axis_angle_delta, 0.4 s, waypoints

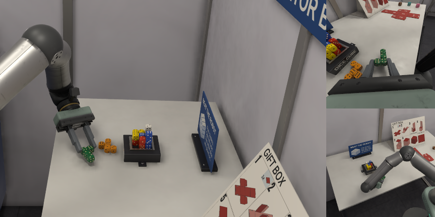R 476 -206 39, -55 -63 -55, -77 63 6, 37. Base. Camera -645 -651 843, 86 17 -48, 24 -97 9

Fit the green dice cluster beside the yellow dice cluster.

position: 2.1 -3.9 3.5; rotation: 0.96 0.00 0.26 27.6; gripper: 3.0
base: 0.0 0.0 0.0
